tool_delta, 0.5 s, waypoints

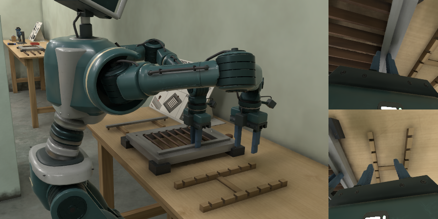R 267 432 1046, 0 100 0, 60 0 -80, 58. L 121 482 1188, 0 100 1, 48 1 -88, 17. Base. Camera 1344, 0 29 96, 100 -1 0

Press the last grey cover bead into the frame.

R500500500 L500501497499499500515 B500500500
